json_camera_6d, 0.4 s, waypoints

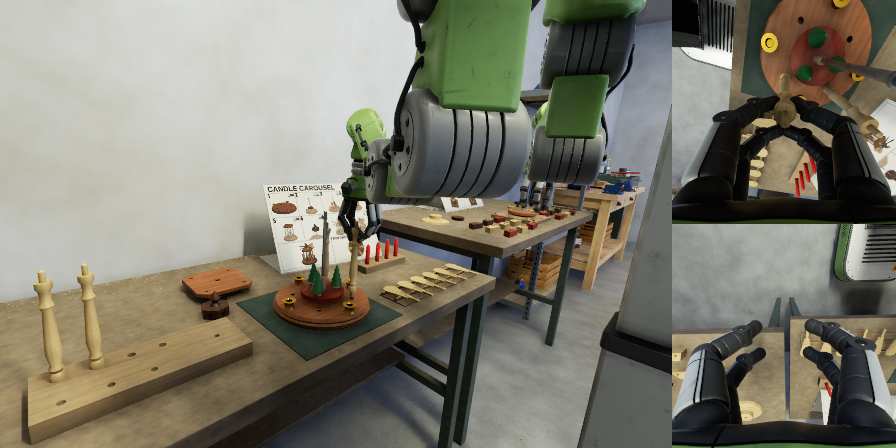R 609 -63 1033, -5 97 22, -74 11 -66, 46, tips 18 -31 147, 18 31 146, -18 31 146, -18 -31 146. L 58 28 829, -5 97 23, -84 -16 52, 8, tips 18 12 146, 18 -11 146, -18 -6 143, -18 6 143. Base. Camera 1160, 5 -97 -22
{"right": {"position": [0.609, -0.063, 1.033], "rotation": [0.672, 0.194, -0.715, -0.739, 0.114, -0.664], "gripper": 0.046, "thumb": [0.018, -0.031, 0.147], "index": [0.018, 0.031, 0.146], "middle": [-0.018, 0.031, 0.146], "ring": [-0.018, -0.031, 0.146]}, "left": {"position": [0.058, 0.028, 0.829], "rotation": [-0.547, 0.165, -0.821, -0.836, -0.162, 0.524], "gripper": 0.008, "thumb": [0.018, 0.012, 0.146], "index": [0.018, -0.011, 0.146], "middle": [-0.018, -0.006, 0.143], "ring": [-0.018, 0.006, 0.143]}, "base": [0.000, 0.000, 0.000]}

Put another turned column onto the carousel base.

{"right": {"position": [0.610, -0.063, 1.032], "rotation": [0.672, 0.195, -0.715, -0.739, 0.115, -0.663], "gripper": 0.047, "thumb": [0.018, -0.032, 0.147], "index": [0.018, 0.031, 0.146], "middle": [-0.018, 0.031, 0.146], "ring": [-0.018, -0.031, 0.146]}, "left": {"position": [0.058, 0.032, 0.830], "rotation": [-0.538, 0.167, -0.826, -0.842, -0.160, 0.516], "gripper": 0.000, "thumb": [0.018, 0.001, 0.140], "index": [0.018, 0.007, 0.137], "middle": [-0.018, 0.006, 0.138], "ring": [-0.018, -0.006, 0.138]}, "base": [0.000, 0.001, 0.000]}
